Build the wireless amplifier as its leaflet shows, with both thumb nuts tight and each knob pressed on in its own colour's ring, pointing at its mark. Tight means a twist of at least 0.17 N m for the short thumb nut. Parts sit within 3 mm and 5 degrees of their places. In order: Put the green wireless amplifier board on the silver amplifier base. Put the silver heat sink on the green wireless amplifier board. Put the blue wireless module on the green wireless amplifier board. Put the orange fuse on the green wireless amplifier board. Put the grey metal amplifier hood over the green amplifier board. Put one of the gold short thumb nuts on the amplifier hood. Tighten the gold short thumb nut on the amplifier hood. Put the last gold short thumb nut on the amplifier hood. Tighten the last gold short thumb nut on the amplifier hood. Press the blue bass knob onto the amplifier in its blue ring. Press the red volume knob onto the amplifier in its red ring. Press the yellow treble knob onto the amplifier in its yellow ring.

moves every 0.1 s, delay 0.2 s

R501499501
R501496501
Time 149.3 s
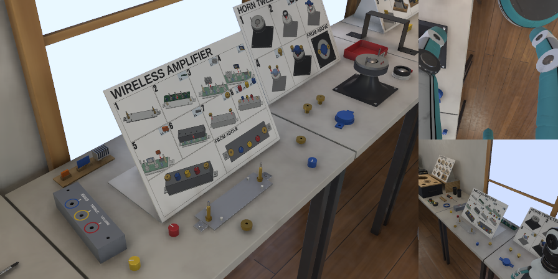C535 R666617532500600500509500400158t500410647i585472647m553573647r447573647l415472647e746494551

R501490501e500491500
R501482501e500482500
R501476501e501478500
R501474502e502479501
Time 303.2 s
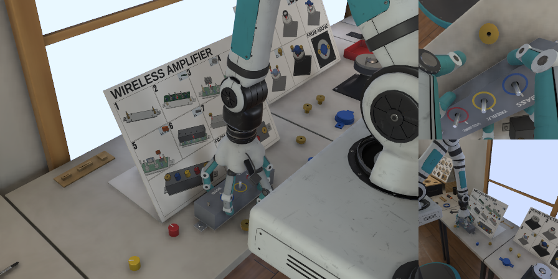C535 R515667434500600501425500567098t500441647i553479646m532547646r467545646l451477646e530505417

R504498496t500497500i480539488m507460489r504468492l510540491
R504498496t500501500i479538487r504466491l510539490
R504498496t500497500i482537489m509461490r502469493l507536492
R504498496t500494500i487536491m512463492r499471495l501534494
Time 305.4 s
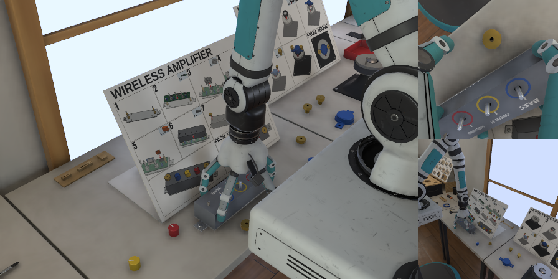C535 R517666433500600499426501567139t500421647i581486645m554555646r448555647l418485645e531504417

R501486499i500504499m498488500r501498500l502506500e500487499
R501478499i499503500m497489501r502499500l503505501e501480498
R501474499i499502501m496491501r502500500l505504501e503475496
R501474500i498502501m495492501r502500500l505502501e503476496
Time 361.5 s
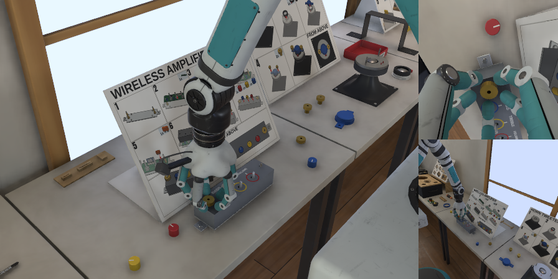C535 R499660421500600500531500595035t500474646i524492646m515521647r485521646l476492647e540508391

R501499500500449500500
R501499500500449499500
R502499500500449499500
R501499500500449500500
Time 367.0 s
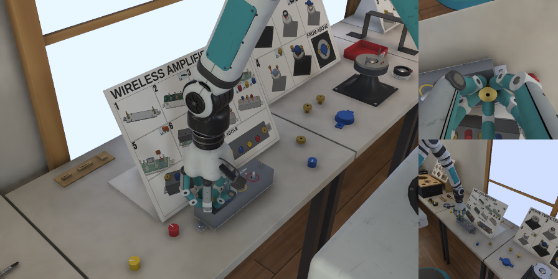C535 R499661422500600500410500544019t500482646i516495646m511514646r490514646l483495647e539509392

R502498500500551500500
R502498500500551501500
R502498500500551501500
R502498500500551500500
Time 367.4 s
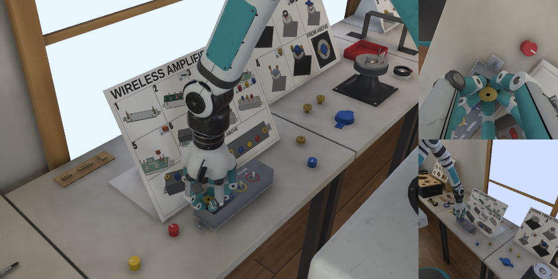C535 R499661422500600501467500595019t500482646i516495646m510514646r490514646l483495647e539509392

R502498499500551500500
R502498499500552501500
R502498500500552501500
R501498500500551500500
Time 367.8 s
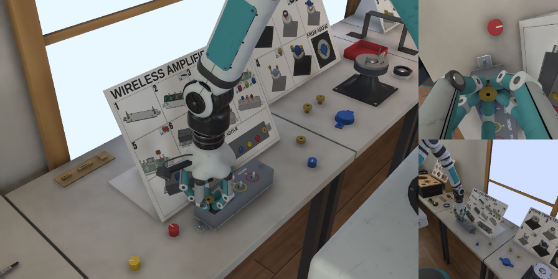C535 R499661422500600500535499594019t500482646i517494646m510514646r490514646l483495647e539509392

R501498500500551500500
R501498500500551501500
R501498500500551501500
R501498500500544500500i484507490m488485489r509485490l520503489
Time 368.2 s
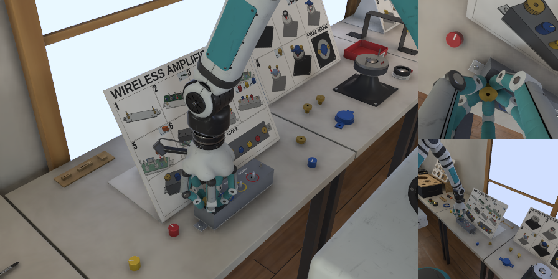C535 R499661421500600500595500532019t500482647i517494646m510514646r490514646l483495647e539509392

R501498500500533500500
R501498500500520500500
hold
hold
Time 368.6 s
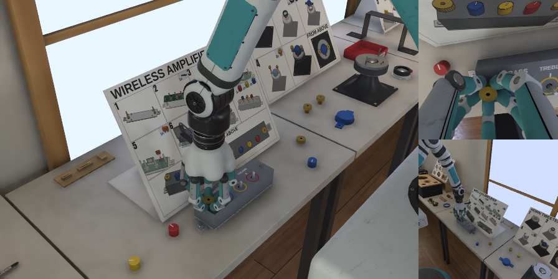C535 R499661421500600500594500467019t500482647i517495646m510514646r490514646l483495647e539509392

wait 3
R501497500
hold
hold
Rt500509495i489504494m492490493r507491494l513502493
Rt500502499i497501499m498497499r502498499l503501499
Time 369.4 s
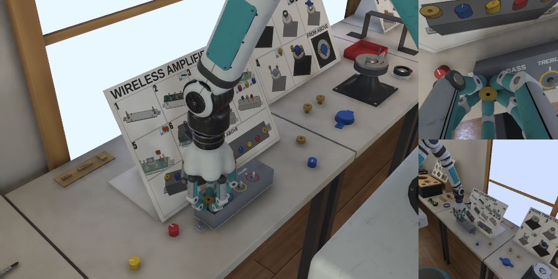C535 R499661421500600500592500461019t500482647i517495646m510514646r490514646l483495647e539509392

Rt500499500i501500500m500501500r499500500l499500500
hold
Rt500499499i501500499m500500499r500500499l500499499
Rm500500499r500500499l500499499
Rt500496499i503499499m502503499r498503499l497498499
Rt500495500i506498500m504505499r496506499l493498499
Rm504505500r497505501l494498500
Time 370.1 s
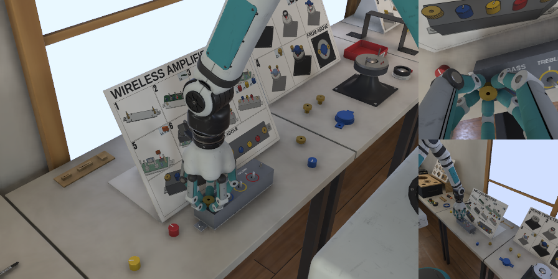C535 R499661421500600500592500461023t500480646i519494646m511516647r488515646l481494647e539509392

Ri503499501m502503501r498503501
Rl499500501
R501497500
R501496500500497500500
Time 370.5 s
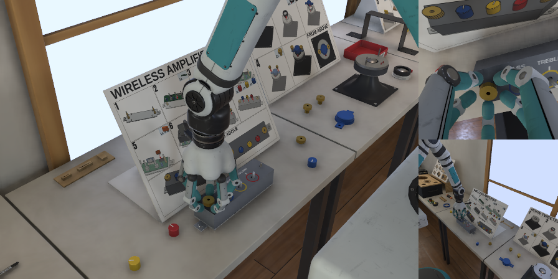C535 R499660421500600500592500461034t500475646i524492646m515521646r485520646l476492646e539509392

R501497499500487500500
R501499500500474500500
R501499500500461500500
R502499500500452500500
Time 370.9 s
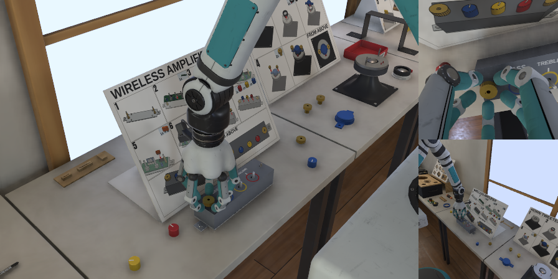C535 R499660421500600500594500465035t500475646i524492647m515521647r485520647l475492647e540508391

R502499500500449500500
R501499500500449500500
R501499500500449500500
R501499500500449500500
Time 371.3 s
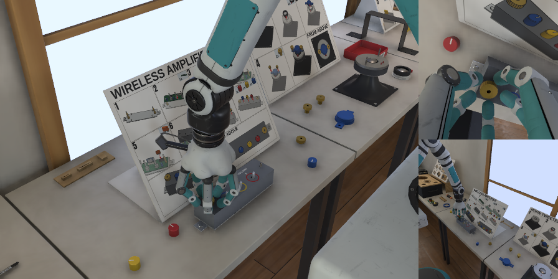C535 R499660421500600500593500537035t500475646i524492647m515521647r485520647l475492647e540508391

R501499500499449500500
R501499500499449500500
R502499501500449500500
R502499501500449500500
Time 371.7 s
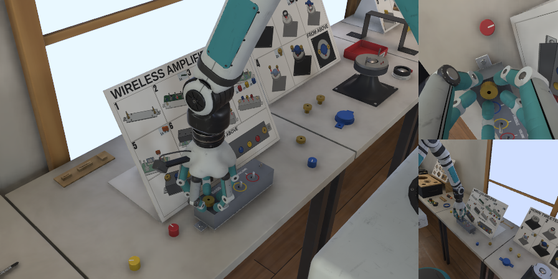C535 R499660421500600500540500592035t500475646i524492647m515521647r485520647l475492647e540508391

R501499500500449500500
R501499500500449500500
R501499500500449500500
R501499500500449500500
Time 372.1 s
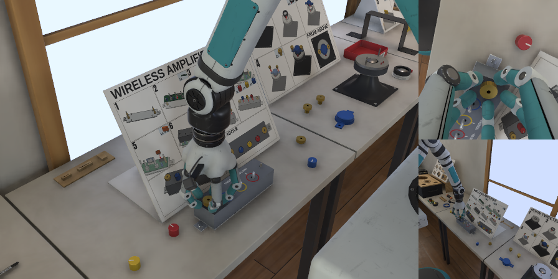C535 R499660422500600500463500593035t500475646i524492647m515521647r485520647l475492647e540508391

R501499500500449500500
R502499500500449500500
R502499500500449500500
R501499500500449500500
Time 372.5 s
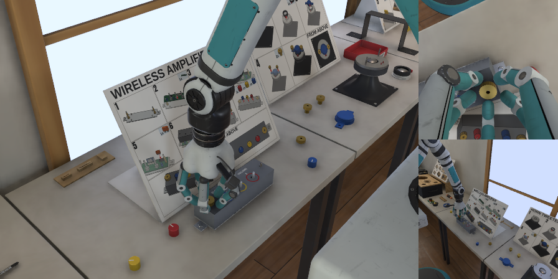C535 R499660422500600500412500548035t500475646i524492647m515521647r485520647l475492647e540508391

R501499500500449500500
R501500500500449500500
R501500500501449500500
R501499500501449500500
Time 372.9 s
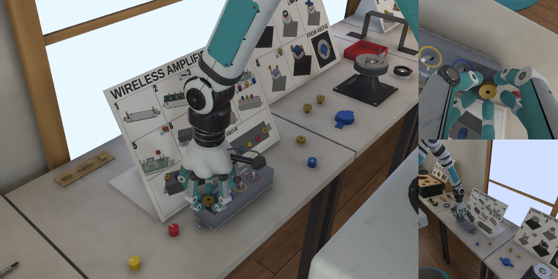C535 R499659422500600500404500472035t500475646i524492647m515521647r485520647l475492647e540508391

R501499500500449500500
R501499500500449500500
R501499500500449500500
R501499500500449500500
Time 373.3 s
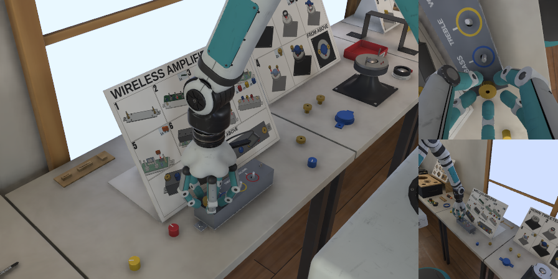C535 R499660421500600501461500408035t500475646i524492647m515521647r485520647l475492647e540508391

R501499500500450500500
R502499500500458500500
R502499500500469500500
R501500500500483500500
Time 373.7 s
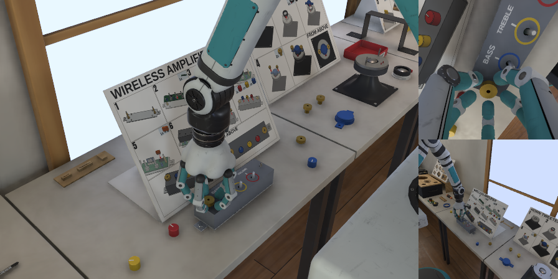C535 R499660421500600500538500407035t500475646i524492647m515521647r485520647l475492647e540508391

R501501500
R501502500
R502502500
hold
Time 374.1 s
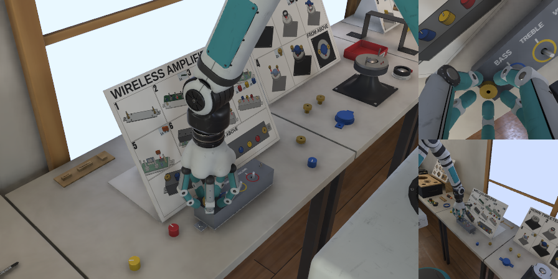C535 R499660421500600500563500423035t500475646i524492647m515521647r485520647l475492647e540509392

hold
Rt500501500i499500500m499498499r501499500l503501499
Rt500504500i495501500m497495499r503496500l506502499
Rm497495500
Rt500504500i495502500r503496500l505501500
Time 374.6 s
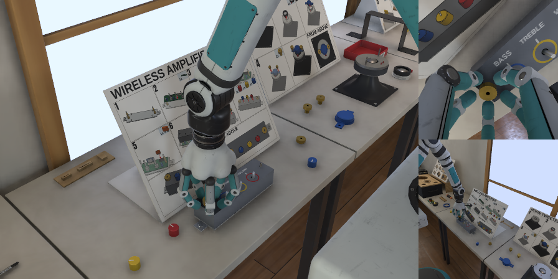C535 R499661421500600500563500422035t500475646i524492647m515521647r485520647l476492647e539509392

Rt500504500i495502500m497496500r503496500l504501500
Rt500504500i495502500m497496500r503496500l504501500
Rt500499500i499500500m497496500r503496500l501500500
Rt500502499i496501498m498497498r502497498l503501498
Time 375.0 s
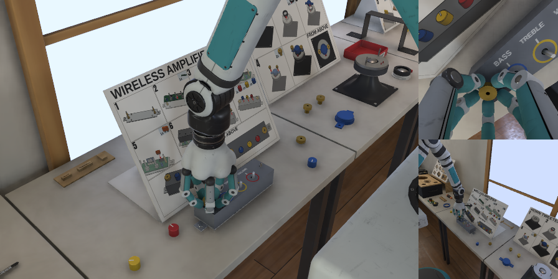C535 R499661421500600500563500422024t500479647i519494647m512516647r488516647l482494647e539509392

R501500500t500507496i489503494m494492494r506492494l510503494
Rt500513494i483506490m490487490r510488490l517505490
Rt500514493i481506488m489485489r511486489l518506489
Ri482506489l518505490
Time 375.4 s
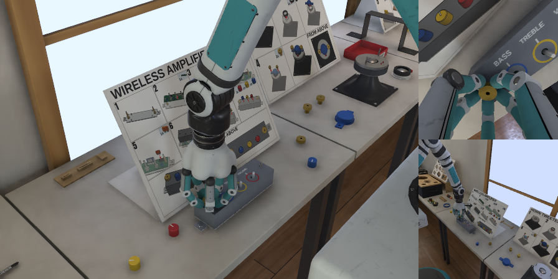C535 R499661421500600500563500422020t500481646i517494647m510514647r490513646l483494646e539509392

Rr510486490
R501499500500505500500
R501499500500516500500
R501499500500528500500
R501499500500541501500
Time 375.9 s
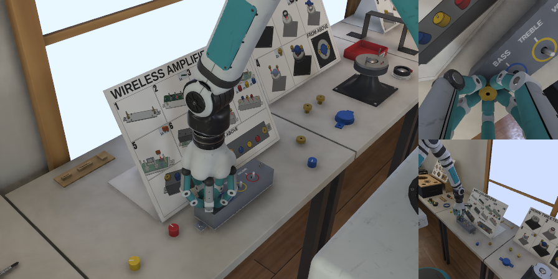C535 R499661421500600500558500418019t500482646i517494646m510514646r490513646l483495646e539509392

R501499500500549501500
R501499500500551500500
R501499500500551500500l518503490
R501499500500551500500
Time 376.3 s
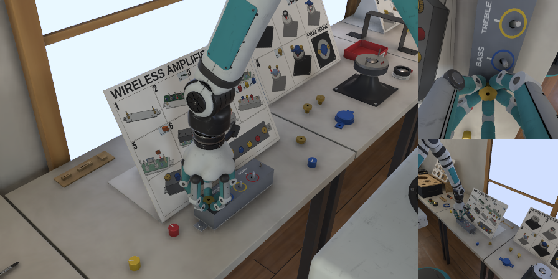C535 R499661421499600500497500400019t500482646i517494646m510514646r490514646l483496646e539509392

R502499500500551500500
R502499500500551500500
R502499500500551500500
R502499500500551500500
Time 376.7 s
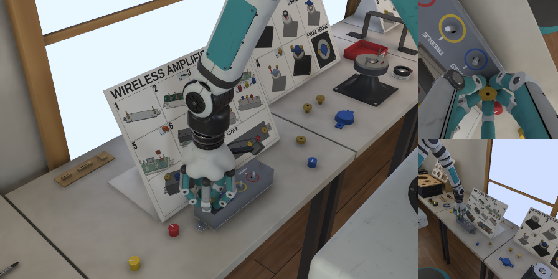C535 R499661422500600501427501432019t500482646i517494646m510514646r490514646l483495646e539509392

R502499500500551501500i483507490m488486490l518502490
R502499500500551501500
R502499500500552500500
R502499500500552500500
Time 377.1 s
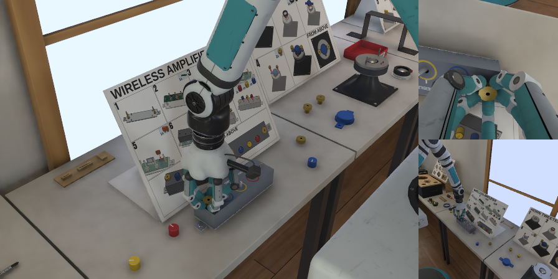C535 R499661422500600501400500504019t500482646i517494646m510514646r490514646l483495646e539509392

R502499500500551501500
R502499499500551501500
R501499499499551500500
R501499500499551500500
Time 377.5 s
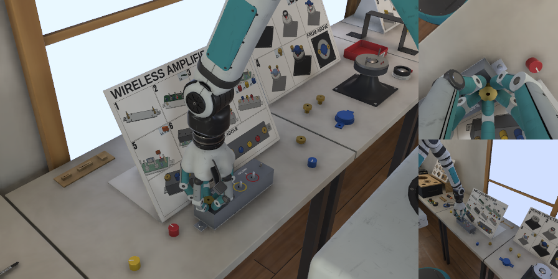C535 R499661422500600501432499574019t500482646i517495646m510514646r490513646l483495646e539509392

R502499500500551500500
R501499499500551501500
R501498499500551501500m490484489
R501498500500551500500
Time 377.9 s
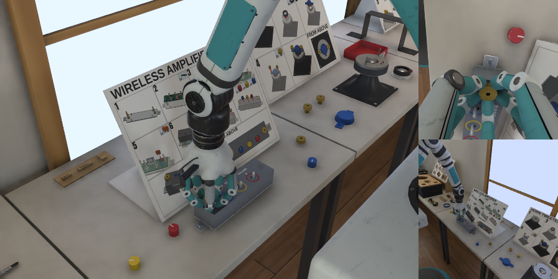C535 R499661422500600500504500600019t500482646i517495646m510514646r489514646l483495646e539509392

R501499499500551500500
R501498499500552500500
R501498500500552500500
R501499500500551501500
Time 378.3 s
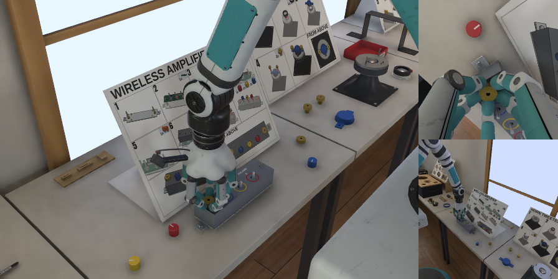C535 R499661422500600500574500567019t500482646i517495646m511514646r490514646l483495646e539509392

R501498499501551501500
R501498500500549500500i482505490m488486489r511486490
R501499500500540500500
R501499500500528500500
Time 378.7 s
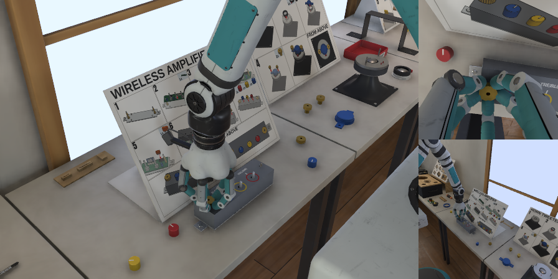C535 R499661421500600500600500495019t500482646i517495647m511514646r490513646l484495646e539509392

R501498500500514500500
hold
hold
R501499500500500501500t500509496i487504493m492490493r508490494l513502494
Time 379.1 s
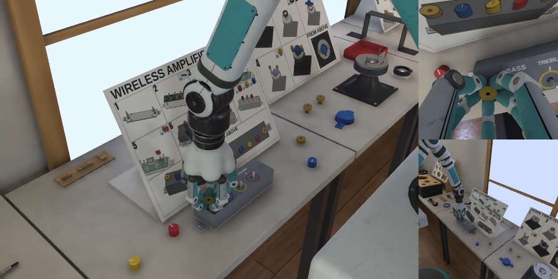C535 R499661421500600500592500461019t500482646i517494647m510514646r490514646l483495646e539509392

Rt500503499i496501498m497497498r502497498l504501498
Rt500499500i501500500m500501500r499500500l499500500
hold
R501499500m500500499r500500499
Rt500499499i501500499m500500499r500501499l500499499
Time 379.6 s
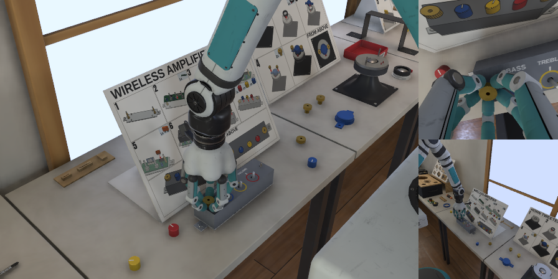C535 R499661421499600500592501461021t500481647i518494647m511515647r489515646l482495647e539509392

Rt500497499i503499499m502502499r498503499l497498499
Rt500494500i507498500m504505500r496505500l494497500
Ri506498500
Rt500498501i503499501r498503501
R501498500i501500500
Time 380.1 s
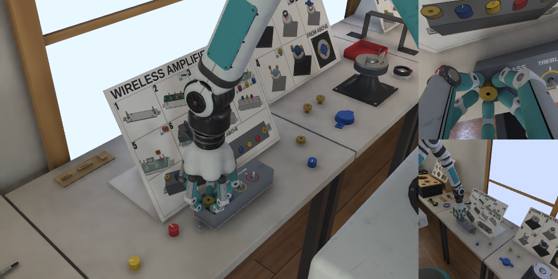C535 R499661421499600500592501461028t500477646i521493646m513517646r487517646l479493646e539509392

R501496500
R501495500500498500500
R501497500500488500500
R501498500500475500500
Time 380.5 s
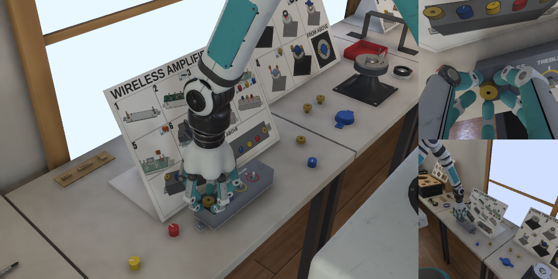C535 R499660421499600500592501461035t500475647i524492647m515521646r485520647l475492646e540509392

R501499500500462500500
R501499500500453500500
R501499500500450500500
R502499500500449500500
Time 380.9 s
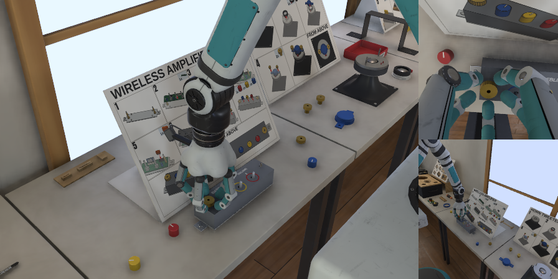C535 R499660421500600500600500506035t500475647i524492646m515521646r485520647l475492646e540508391

R502499500500449500500
R501499501500449500500
R501499501500449500500
R501499500500449500500
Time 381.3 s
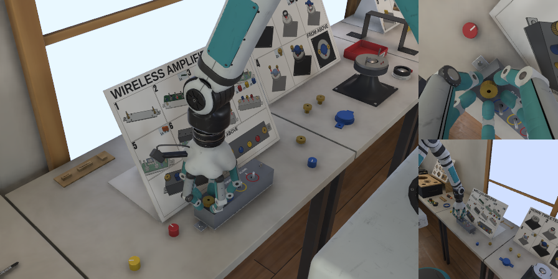C535 R499659421500600500567500575035t500475647i524492646m515521646r485520647l475492646e540508391

R501499500500449500500
R501499500500449500500
R502499500500449500500
R502499500500449500500
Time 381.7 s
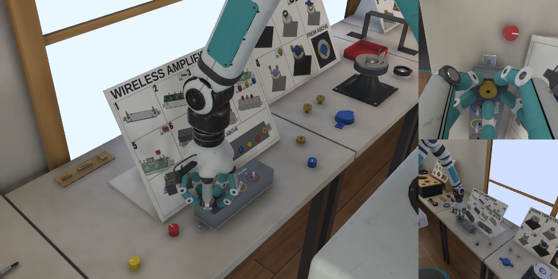C535 R499659422500600500494500600035t500475647i524492646m515521646r485520647l475492646e540508391

R501499500500449500500
R501499500500448500500
R501500500500448500500
R501500500500449500500
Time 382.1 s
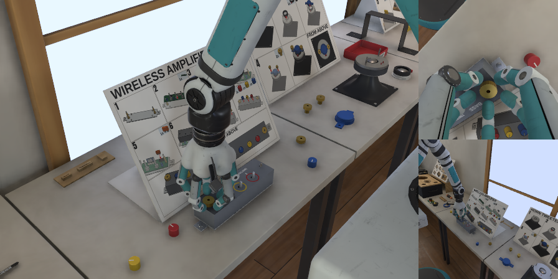C535 R499659422500600500425500566035t500475647i524492646m515521646r485520647l475492646e540508391

R501499500500449500500
R501499500500449500500
R501499500501449500500
R502499500501449500500
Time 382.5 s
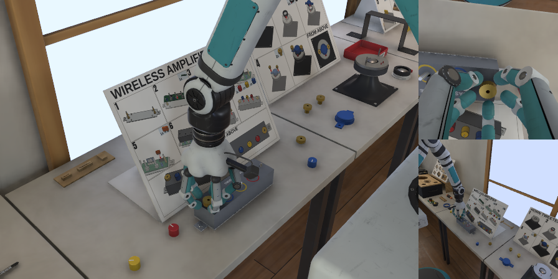C535 R499660422500600500400500503035t500475647i524492646m515521646r485520647l475492646e540508391

R502499500500449500500
R501499500500449499500
R501499500500449499500
R501499500500449500500
